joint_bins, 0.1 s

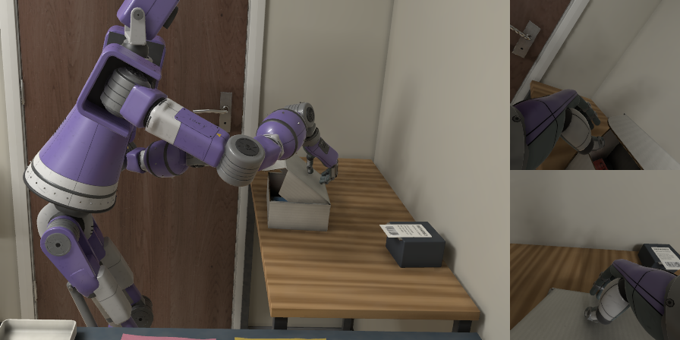R joints 82 26 -63 91 47 -74 86, 582 -6 130, -7 50 -86, 92 -29 -24, 23, tips 15 27 125, 21 65 125, 4 66 125, -12 66 122. L joints 8 14 -31 126 -63 -59 137, 458 129 121, 91 -30 -29, -36 -92 -15, 22, tips 15 -28 124, 21 -65 125, 4 -65 125, -12 -66 122. Torso joints 475. Base. Camera 111 -1710 748, 16 93 -33, 99 -15 6

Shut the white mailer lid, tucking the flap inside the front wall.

128 128 128 128 128 128 128 69 128 128 128 128 128 128 128 128 128 128 128 128 122 129 125 132 119 128 133 58 128 128 128 128 128 128 128 128 128 128 128 128 128 128 128 128
